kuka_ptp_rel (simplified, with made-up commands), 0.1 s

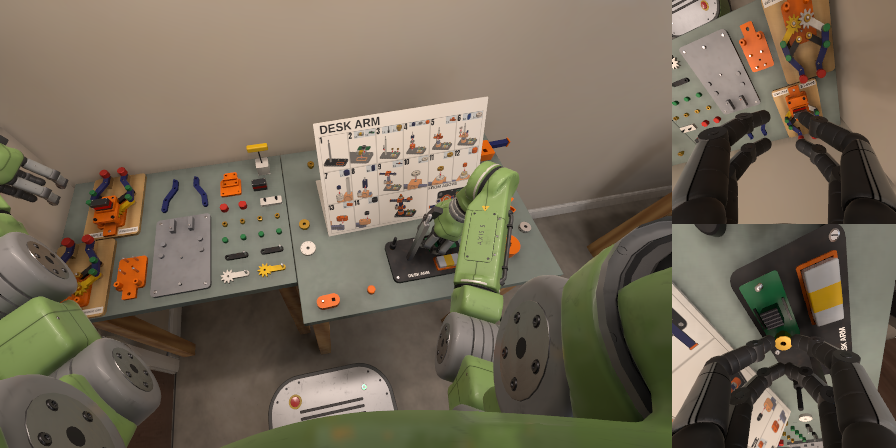R joints 28 -29 67 59 152 123 -48, 421 -308 46, 9 24 -97, -94 35 0, 15, tips 18 -16 146, 18 15 146, -18 6 146, -18 -5 146. L joints 33 28 59 24 138 134 -11, 577 486 254, 16 -6 -99, 34 94 0, 30, tips 18 23 147, 18 -23 146, -18 -22 146, -18 23 147. Torso joints 757. Base. Camera 98 -11 786, 48 -9 -87, -19 -98 0

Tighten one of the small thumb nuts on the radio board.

R: PTP_REL {A1 -0.30, A2 0.59, A3 0.88, A4 -1.97, A5 -1.12, A6 1.27, A7 -6.29}
R: GRIP(16.3)
R: SET_index({index_x 0.0, index_y 1.2, index_z -0.6})
R: SET_ring({ring_x 0.0, ring_y -1.0, ring_z -0.6})
L: GRIP(30.6)
